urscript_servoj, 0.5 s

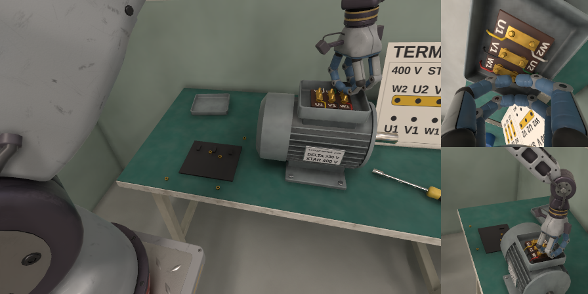R joints 31 43 85 -12 51 -50, 793 -372 228, -6 -16 -99, 89 44 -12, 5, tips 18 -11 131, 18 10 130, -18 6 129, -18 -6 129. Torso joints 455. Base. Camera 225 -214 535, 70 23 -68, 25 -96 -7
servoj([0.5453, 0.7547, 1.4816, -0.2150, 0.8853, -0.8733])
rq_move(246)
set_thumb([0.018, -0.011, 0.131])
set_index([0.018, 0.010, 0.130])
set_middle([-0.018, 0.006, 0.129])
set_ring([-0.018, -0.006, 0.129])
set_torso([0.455])
set_base([0.000, 0.000, 0.0000])

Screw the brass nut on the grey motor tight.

servoj([0.5398, 0.7950, 1.4085, -0.2347, 1.0108, -0.5083])
rq_move(255)
set_thumb([0.018, -0.007, 0.128])
set_index([0.018, 0.005, 0.129])
set_middle([-0.018, 0.002, 0.128])
set_ring([-0.018, -0.003, 0.127])
